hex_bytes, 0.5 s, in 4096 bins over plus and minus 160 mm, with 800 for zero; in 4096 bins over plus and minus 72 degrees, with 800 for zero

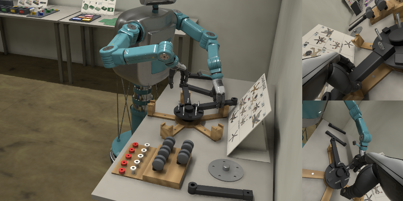R 144 697 1544, 0 100 0, 77 0 64, 60, tips 15 9 125, 24 84 126, 6 84 126. L 376 862 1649, 1 100 -1, -28 1 96, 28, tips 16 -24 124, 24 -67 125, 6 -67 126. Base. Camera 941, 1 46 89, 100 -2 0

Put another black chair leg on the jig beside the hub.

8008008008008008005F68008008008008008008008008007FF80681F7FC809800A687EA964869816734830809725847800800800
